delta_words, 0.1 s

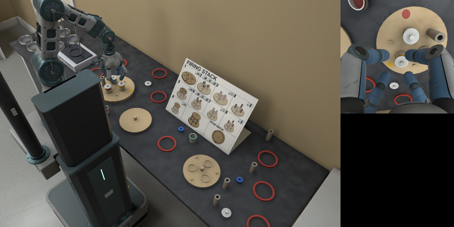R -292 1014 1181, 3 100 1, 22 -2 97, 46, tips 0 -33 157, 33 0 157, 0 33 157, -32 0 157. Base. Camera 1907, 0 74 67, 100 0 0

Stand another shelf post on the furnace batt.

R right 44 up 3 near 35 ccw 1 open 1t500499500i500500500m500501500r500500500 B500500500
